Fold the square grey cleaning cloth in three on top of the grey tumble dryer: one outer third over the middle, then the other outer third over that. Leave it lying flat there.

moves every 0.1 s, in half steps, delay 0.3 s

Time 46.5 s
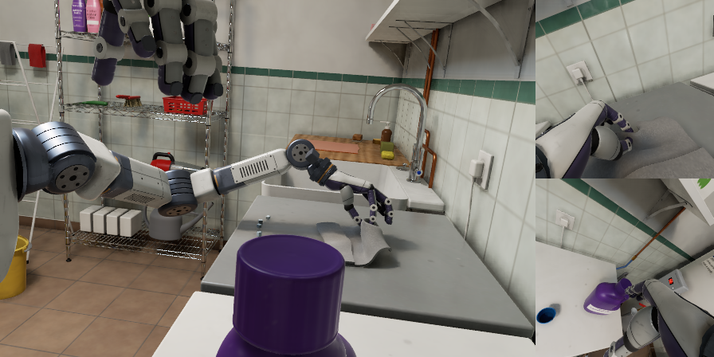C514 R481503329500600500577500436096t515488623i521606624m504606625r487607622l472604602e399494306 L566582483526588459404529501022t515459623i523444626m504400626r488400621l472401605e454576503

L505502503478508513500
L501500502486506509500
hold
L500500500
hold
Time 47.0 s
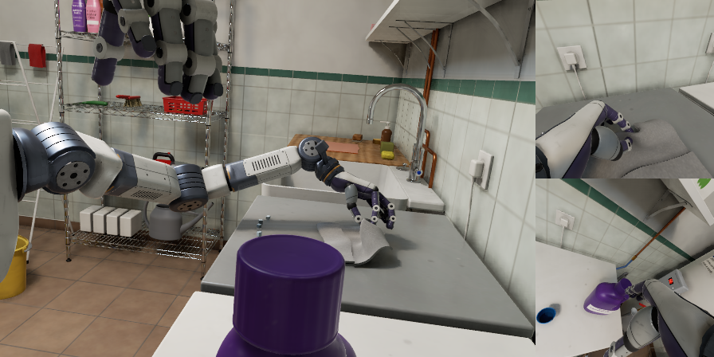C514 R481503329500600500577500436096t515488623i521606624m504606625r487607622l472604602e399494306 L566582483512581442402517503022t515459623i523444626m504400626r488400621l472401605e460572501

hold
hold
hold
L504500499510500502500
L511502496519498505500e506470508
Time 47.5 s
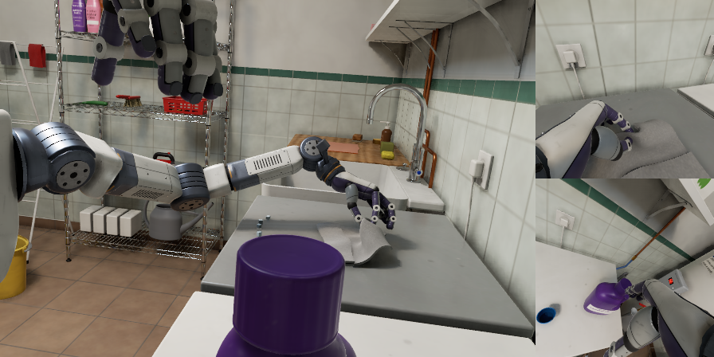C514 R481503329500600500577500436096t515488623i521606624m504606625r487607622l472604602e399494306 L566582483512581442402517503022t515459623i523444626m504400626r488400621l472401605e460572501

L515500495525498506500
L515500495525498506500
L515502495526498504500
L514504495526498504500
L514504495525498506500
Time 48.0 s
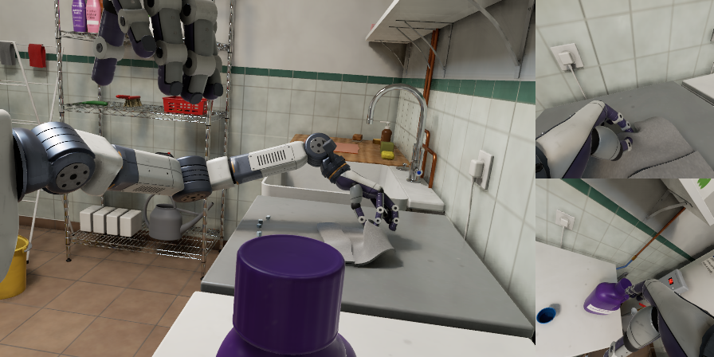C514 R481503329500600500577500436096t515488623i521606624m504606625r487607622l472604602e399494306 L569583483509589455401513505022t515459623i523445626m504400626r488400621l472401605e462565502

L514502495523498505500
L513506497523498505500
L513508497525498506500
L513508497525498506500
L512508494525498506500
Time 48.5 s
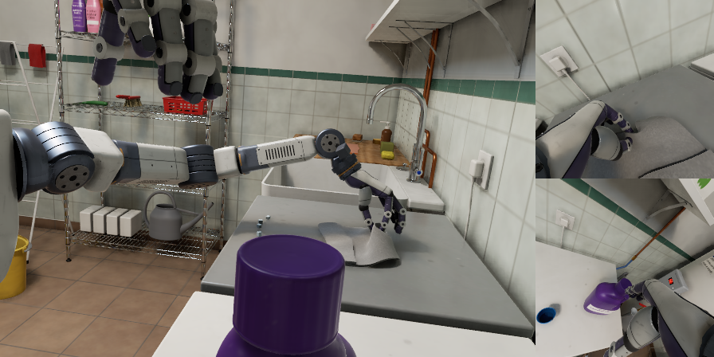C514 R481503329500600500577500436096t515488623i521606624m504606625r487607622l472604602e399494306 L572584483506597476400507505022t515459623i523445626m504400626r488400621l472401605e466558501

L511512496525498506500
L511512496523498505500
L507506497514498503500
L502502499
hold
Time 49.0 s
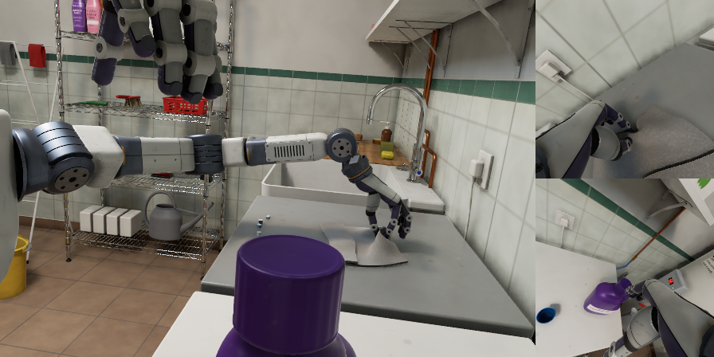C514 R481503329500600500577500436096t515488623i521606624m504606625r487607622l472604602e399494306 L575587483500600498400500504022t514459623i523445626m504400626r488400621l472401605e470549499

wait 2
Lt501502499i500498500m500504500
Lt500507501m499504500
Lt499509502m498503501
Lt498508502i500498500m499502501
Lt498509502m499502501
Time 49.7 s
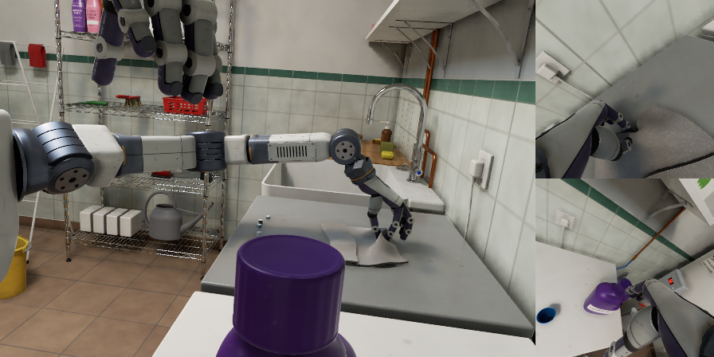C514 R481503329500600500577500436096t515488623i521606624m504606625r487607622l472604602e399494306 L575587483500600500400500503023t514461623i523443626m504403626r488400621l472401605e471549498

Lt498509501i499498500m500503500
Lt498509501i499500500m500503500
Lt498509501
Lt498509501i499501500m500502501
Lt499509500m500502501
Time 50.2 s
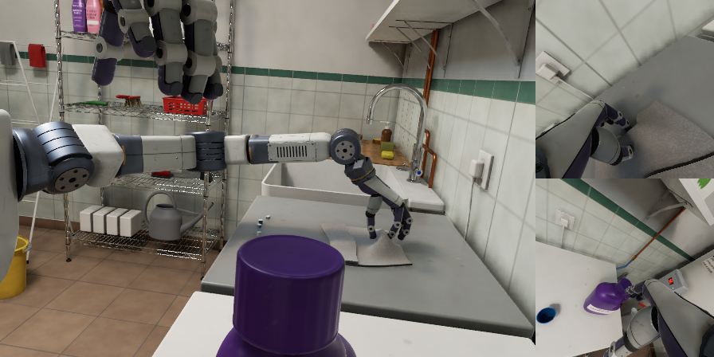C514 R481503329500600500577500436096t515488623i521606624m504606625r487607622l472604602e399494306 L575587483500600500400500504037t512475626i523441626m502407627r488400621l472401605e471549498

Lt499509500i499500500m500503501
Lt499509499m500503500
Lt498509499i500499500m500503500
Lt498509499m500503500
Lt499509499m500503501
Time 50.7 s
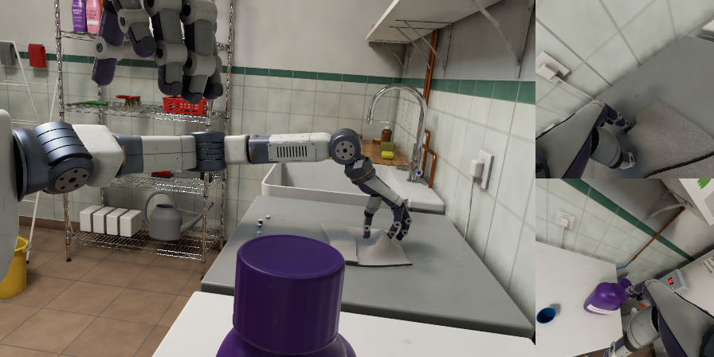C514 R481503329500600500577500436096t515488623i521606624m504606625r487607622l472604602e399494306 L575587483500600500400500504049t509489627i521441626m502410628r488400621l472401605e471549498

Lt499509498i500501499m500503500
Lt499508498m500503500
Lt499508498m500504500
Lt499509497
Lt499500500i500504499m501498499
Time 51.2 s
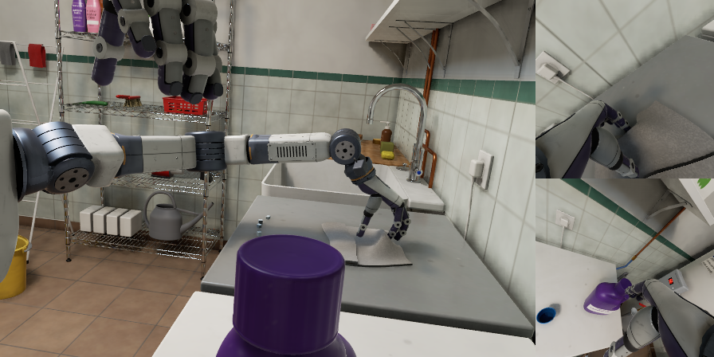C514 R481503329500600500577500436096t515488623i521606624m504606625r487607622l472604602e399494306 L575587483500600500400500504060t507504625i521441625m503415628r488400621l472401605e471549498

Lt500497501m501498499
Lm501498499
Li500504498m501498499
hold
Li500504498
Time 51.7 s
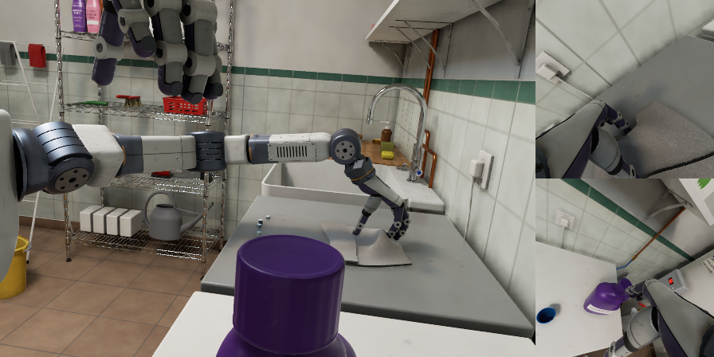C514 R481503329500600500577500436096t515488623i521606624m504606625r487607622l472604602e399494306 L575587483500600500400500504063t506508623i521445624m503416627r488400621l472401605e471549498

Li499504498m500498499
hold
Li499503498m500499499
Li500504498
hold
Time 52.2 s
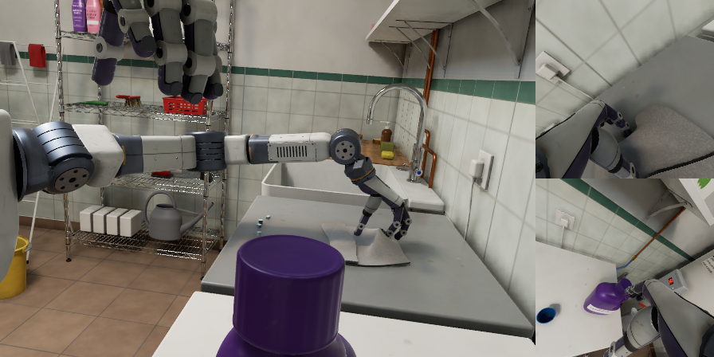C514 R481503329500600500577500436096t515488623i521606624m504606625r487607622l472604602e399494306 L575587483500600500400500504060t506507624i521451621m504413626r488400621l472401605e471549498

Li500503498
hold
Li500502499
Li500502499
hold
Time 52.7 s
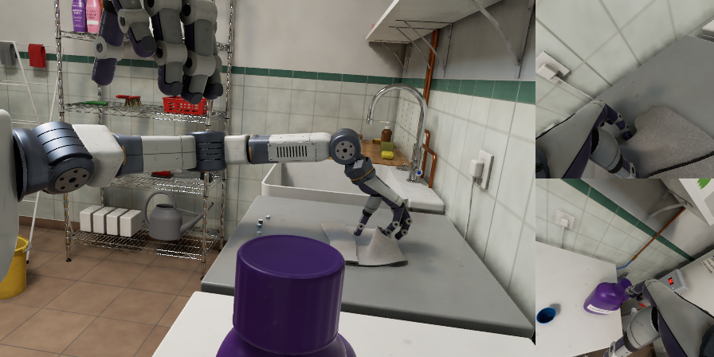C514 R481503329500600500577500436096t515488623i521606624m504606625r487607622l472604602e399494306 L575587483500600500400500504058t506507624i520456618m504413625r488400621l472401605e471549498

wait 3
L500500502496498501500
L501500502489498502500
L501500502483496502500
L501500504479496501500
L501500504477494501500
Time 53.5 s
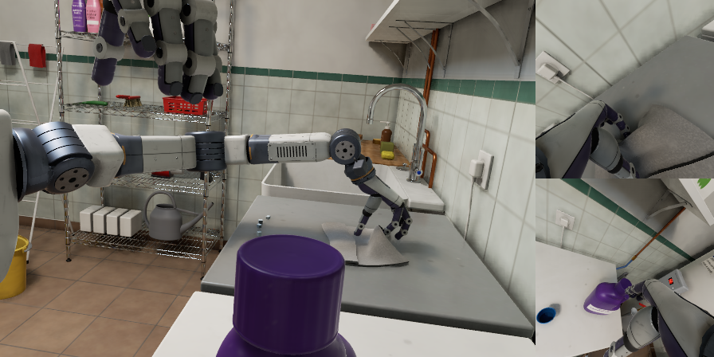C514 R481503329500600500577500436096t515488623i521606624m504606625r487607622l472604602e399494306 L575587483499600498400500503057t506507624i520458617m504413625r488400621l472401605e471549498

L501502504475494502500
L501500502472494504500
L501500502472494504500
L501502502470494503500
L501502502471494501500
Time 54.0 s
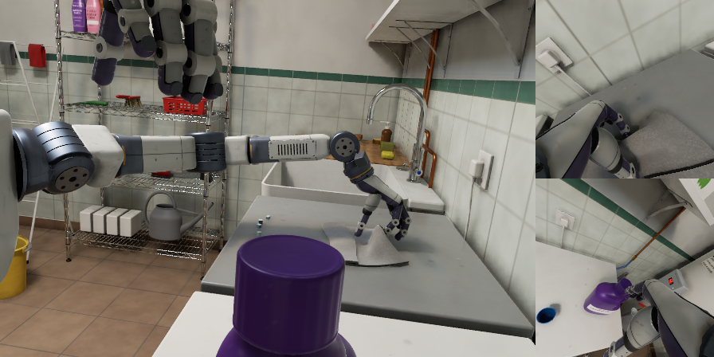C514 R481503329500600500577500436096t515488623i521606624m504606625r487607622l472604602e399494306 L576587483498598478400498499057t506507624i520458617m504413625r488400621l472401605e471549498

L501502504473492502500
L501500504475494502500
L501502502477494503500
L501500502477496503500
L500502502481496504500
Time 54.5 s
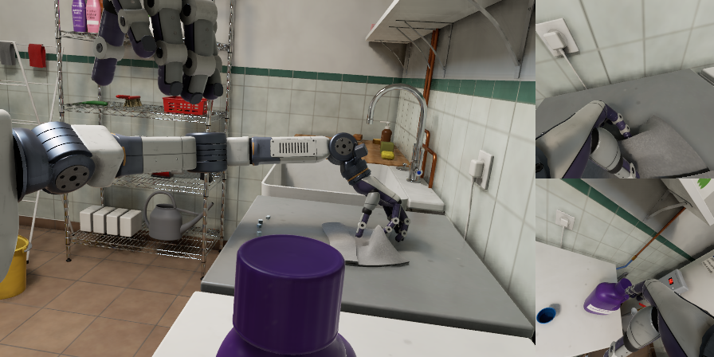C514 R481503329500600500577500436096t515488623i521606624m504606625r487607622l472604602e399494306 L576587483498589455400495494057t506507624i520458617m504413625r488400621l472401605e471549498

L500502502485496503500
L500502500492498500500
hold
hold
Li500501499m500503500r500504501
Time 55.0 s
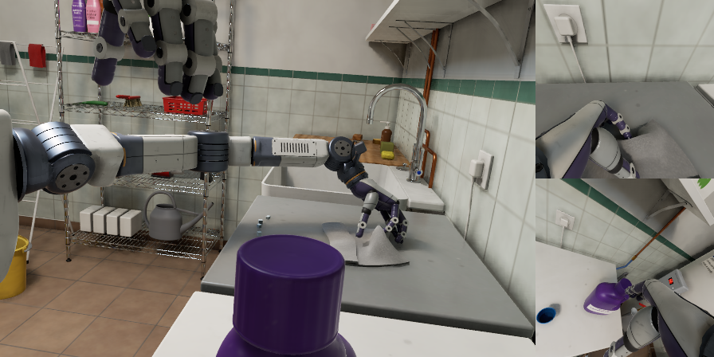C514 R481503329500600500577500436096t515488623i521606624m504606625r487607622l472604602e399494306 L576587483498580440401491491057t506507624i520458617m504413625r488400621l472401605e472548497

Li500502499m499502501r499504501
Li500502499r498504501
Li500501499m500502501r498504501
Lr499504500
Lm500503500r499504500
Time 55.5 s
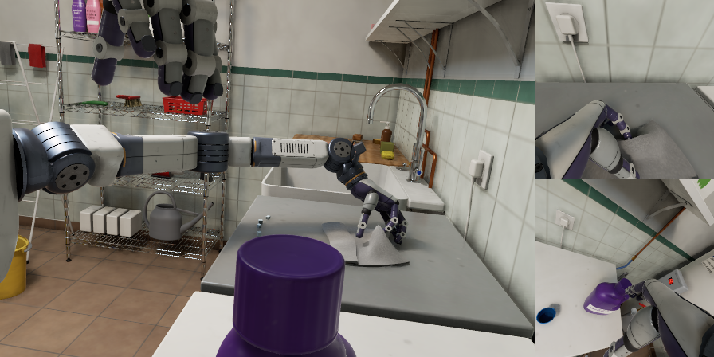C514 R481503329500600500577500436096t515488623i521606624m504606625r487607622l472604602e399494306 L576587483498580440401491492055t506507624i520459616m503415626r486403622l472401605e472548497

Li500501499m500503500r499504500
Lm500503500r500504500
Lm500503500r500504500
Li499501499m500503500r500504500
Lm500503500r500504500
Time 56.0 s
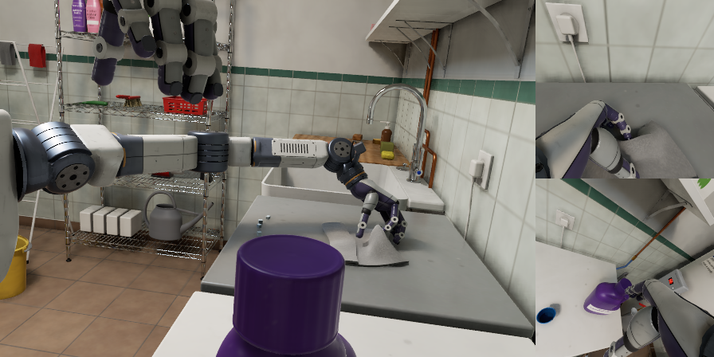C514 R481503329500600500577500436096t515488623i521606624m504606625r487607622l472604602e399494306 L576587483498580440401491492052t506507624i521460615m504419626r485409623l472401605e472548497

Lm500503500r500504500
Lm500503500r501504500
Lm500503500r501504500
Li500499500r501504500
Lm499502501r499502501
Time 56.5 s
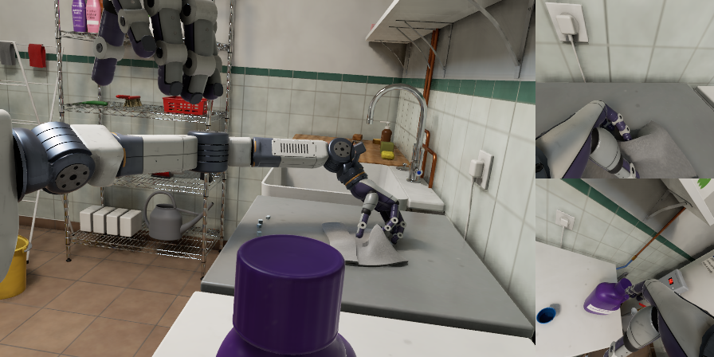C514 R481503329500600500577500436096t515488623i521606624m504606625r487607622l472604602e399494306 L576587483498580440401491492050t506507624i520461614m504424626r486415623l472401605e472548497

Lr499502501
Li500500499m500502500r499502501
Li500501499m500502501r499503500
Li500501499r499503500
Li500501499m500502501r500503500
Lm500503500r500503500
Li500501499r500503500
Lm500503499r500503500
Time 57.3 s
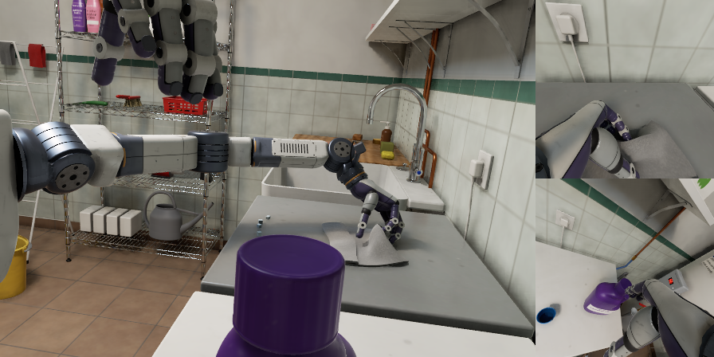C514 R481503329500600500577500436096t515488623i521606624m504606625r487607622l472604602e399494306 L576587483498580440401491492047t506507624i520461613m503429628r485422624l472401605e472548497

Lm500503499r500503500
Lm500503500r500503500
Lr500503500
Lm501504499r501504499
Lr500503500
Lm500503499r500502500
Lm500502500r500502500
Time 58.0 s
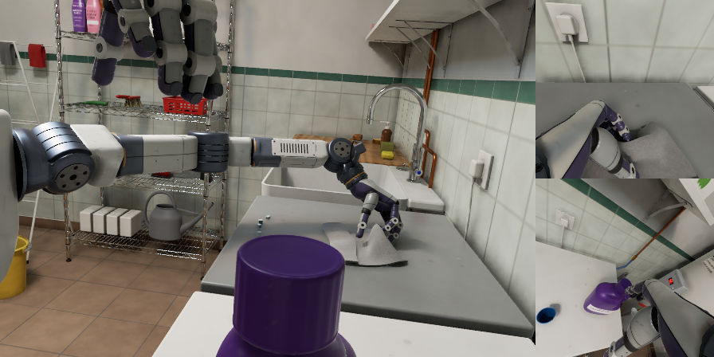C514 R481503329500600500577500436096t515488623i521606624m504606625r487607622l472604602e399494306 L576587483498580440401491492044t506507624i520462612m503434628r486428623l472401605e472548497

Lm500502500r500503500
Lm500502500
Lm500503500r500503500
Lm500503499r500503500
Lm500503499r500503499
Lr500503499
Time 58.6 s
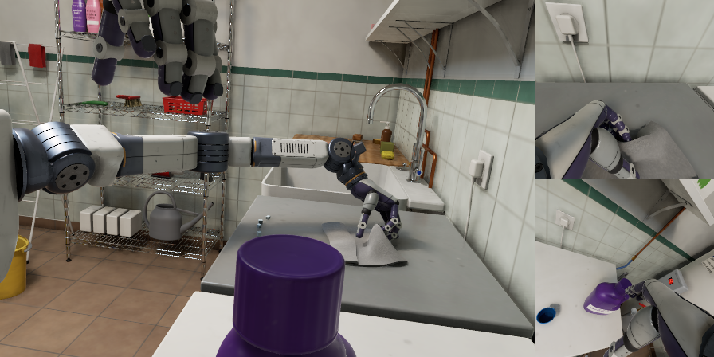C514 R481503329500600500577500436096t515488623i521606624m504606625r487607622l472604602e399494306 L576587483498580440401491492041t506507624i520462612m504439626r487432623l472401605e472548497

Lr500503499
Lr500502500
Lr500502500
Lr500502500
Lr500504499
hold
Lr500504499
Lr500504499
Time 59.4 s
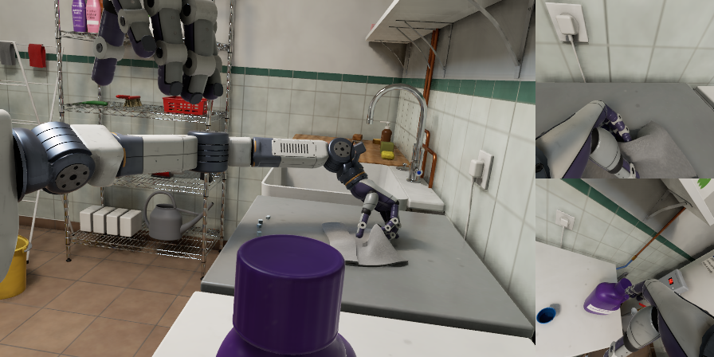C514 R481503329500600500577500436096t515488623i521606624m504606625r487607622l472604602e399494306 L576587483498580440401491492040t506507624i520462612m504443625r487439622l472401605e472548497

Lr501504499
Lr501504499
Lr501503498
Lr500504498
hold
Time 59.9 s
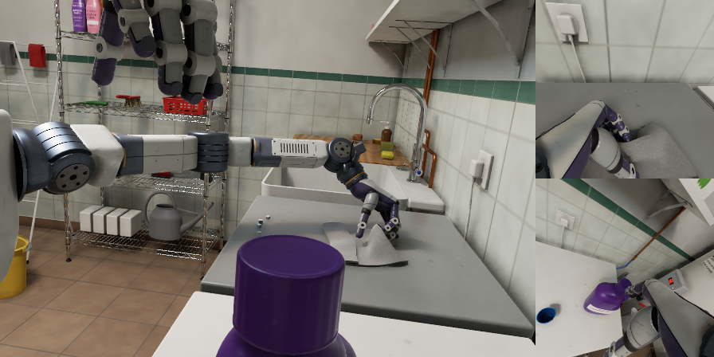C514 R481503329500600500577500436096t515488623i521606624m504606625r487607622l472604602e399494306 L576587483498580440401491492040t506507624i520462612m504443625r488445621l472401605e472548497

Lr500503498
Lr501503498
Lr501503498
Lr501503498
hold
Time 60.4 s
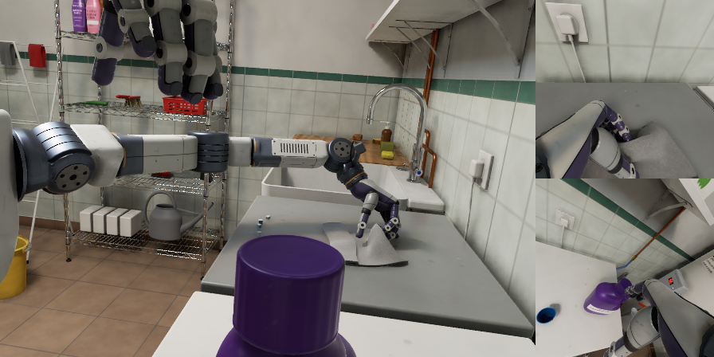C514 R481503329500600500577500436096t515488623i521606624m504606625r487607622l472604602e399494306 L576587483498580440401491492040t506507623i520462612m504443625r489452617l472401605e472548497

Lr500502499
Lr500502499
Li500498502r500501499
Li500497502
Li500497502r500500499
Li500497502
Li500497502r500501499
Li500497502r500501499
Li500497502
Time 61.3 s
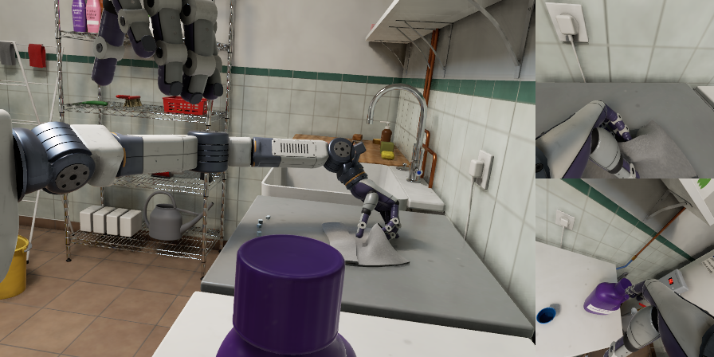C514 R481503329500600500577500436096t515488623i521606624m504606625r487607622l472604602e399494306 L576587483498580440401491492042t506507623i520459615m504443625r489455614l472401605e472548497

Li500497502
Li500497502
Li500497502
Li500497502
Li500497502
Li500497502
Li500496502
hold
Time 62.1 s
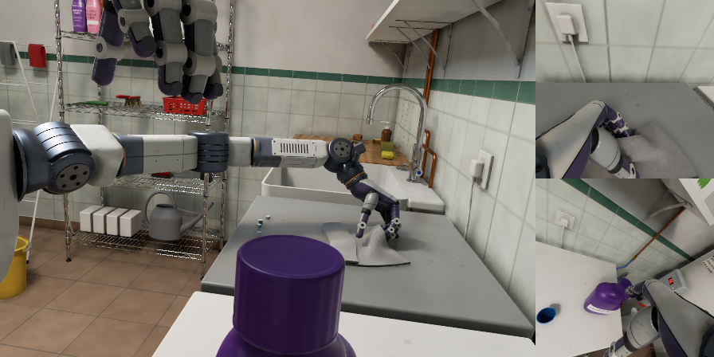C514 R481503329500600500577500436096t515488623i521606624m504606625r487607622l472604602e399494306 L576587483498580440401491492046t506507623i520450620m504443625r489456613l472401605e472548497

Li500496502
Li500497501
Li500497501
hold
Li500497501
hold
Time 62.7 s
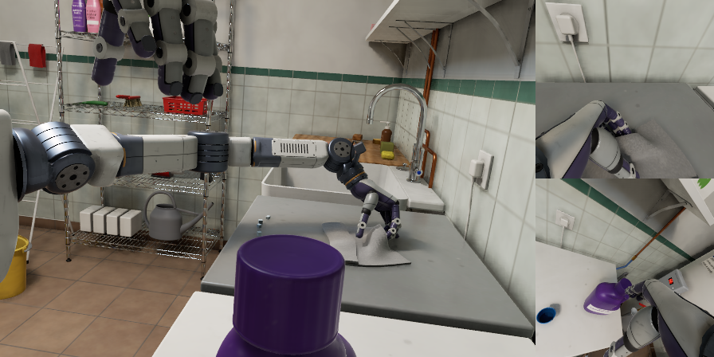C514 R481503329500600500577500436096t515488623i521606624m504606625r487607622l472604602e399494306 L576587483498580440401491492049t506507623i520444623m504443625r489456613l472401605e472548497

L502500500i500496501
L504500499
Li500497500
L502500500i500497500
Li500496501
Li500495501
hold
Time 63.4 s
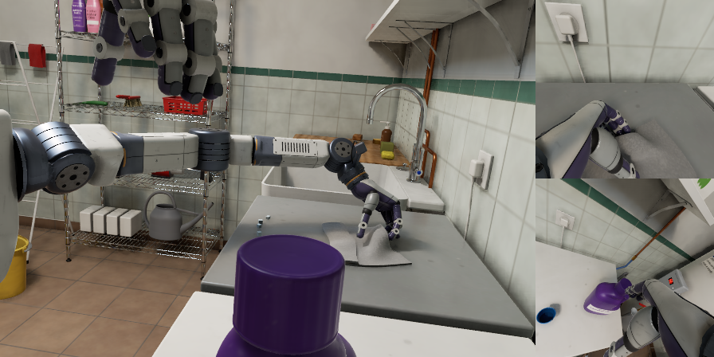C514 R481503329500600500577500436096t515488623i521606624m504606625r487607622l472604602e399494306 L577587482498580440401491492052t506507624i520439624m504443625r489456613l472401605e473547497

Li501497500m500497500r500504497
Li500495501m501497500
Li500494501m501497500
Li500495501m500497500r500501498
Li500496500m500497500
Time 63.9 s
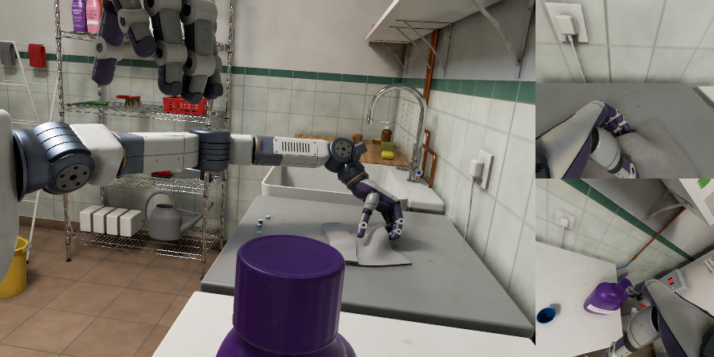C514 R481503329500600500577500436096t515488623i521606624m504606625r487607622l472604602e399494306 L577587483498580440401491492055t506507624i521432625m504441625r489459611l472401605e473547497

Li500496500m500497500
Li500496500m500497500r500500498
Li500496500m500497500
Li500496500m500497500r500501498
Li500496500m500497500
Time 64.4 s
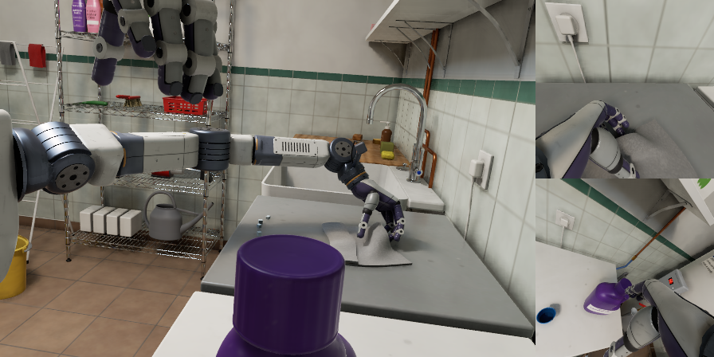C514 R481503329500600500577500436096t515488623i521606624m504606625r487607622l472604602e399494306 L577587483498580440401491492062t506507624i520424626m505437625r490461608l472401605e473547497

Li500496500m500497500
Li500496500m500497500
Lm500496500
Li500497499m500496500
L500500498502500500500i501497499m500494500
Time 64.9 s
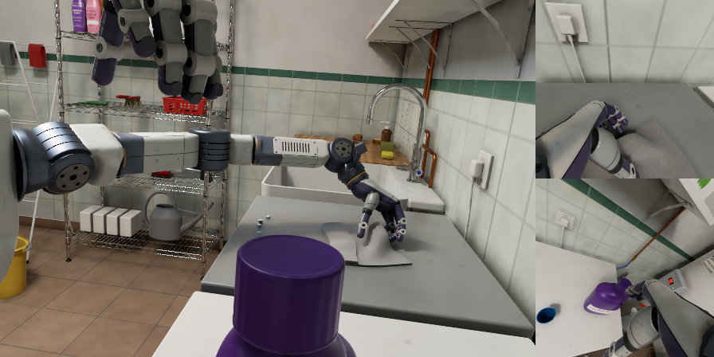C514 R481503329500600500577500436096t515488623i521606624m504606625r487607622l472604602e399494306 L577587483498580440401491492067t506507624i520418626m504432625r490461606l472401605e473547497

L499500498508502500500m500494500
L499500498516504500500m500493500
L497500497521506499500m500493500
L497500495525508500500m500493500
L495502495527508498500m500493500
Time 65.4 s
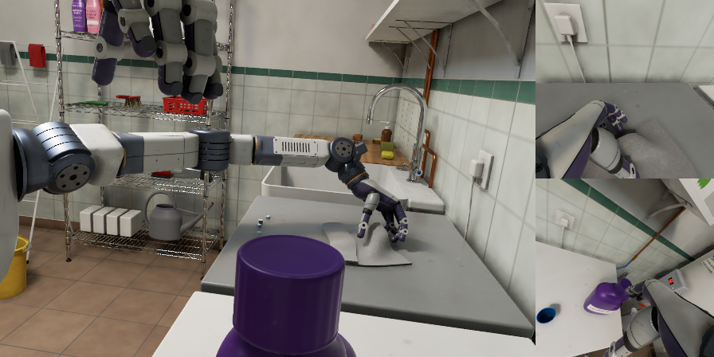C514 R481503329500600500577500436096t515488623i521606624m504606625r487607622l472604602e399494306 L577587482498582443401492492074t506507624i521414625m504423625r490462606l472401605e472547497

L493502494529510499500
L493504496529510499500
L495502497531510499500
L493504496531510499500
L493504496531510499500
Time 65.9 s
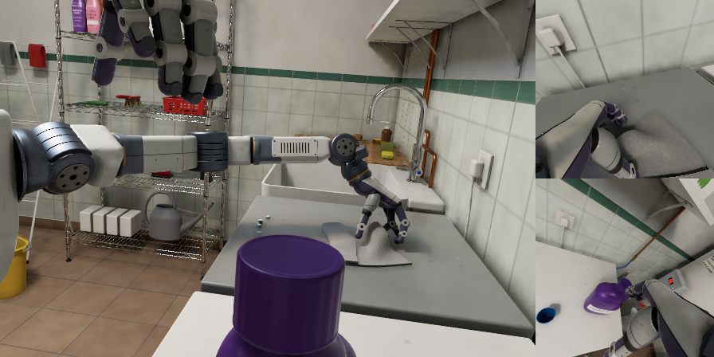C514 R481503329500600500577500436096t515488623i521606624m504606625r487607622l472604602e399494306 L575588482495593464400494498079t506507624i521413625m504413625r490462606l472401605e471549498

L495502497531508497500
L495502497529508499500
L494504499525508500500
L496502499521508499500
L498502500519506498500
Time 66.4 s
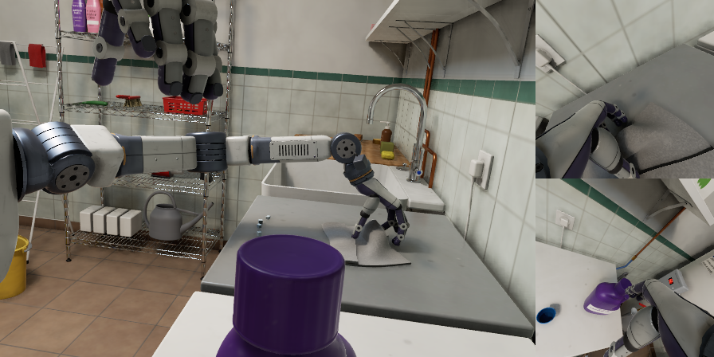C514 R481503329500600500577500436096t515488623i521606624m504606625r487607622l472604602e399494306 L574589482495599491400495504079t506507624i521413625m504413625r490462606l472401605e471549498

L498502500515504499500
hold
hold
hold
L504500501500502500500
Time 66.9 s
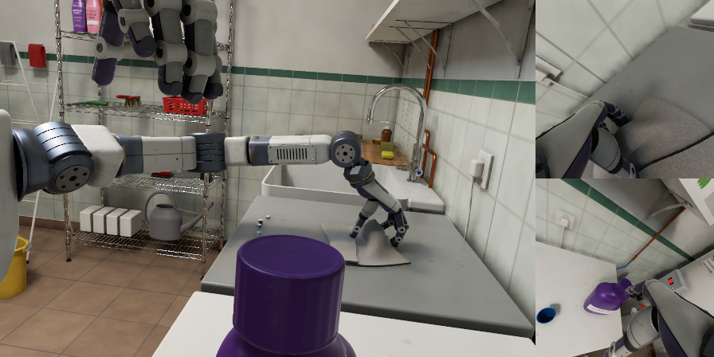C514 R481503329500600500577500436096t515488623i521606624m504606625r487607622l472604602e399494306 L573590483496600508401495509079t506507624i521413625m504413625r490462606l472401605e471549498

L506500499500506498500
L509500498499510498500
L511502496499510498500
L512502494499512498500
L512502494499512498500
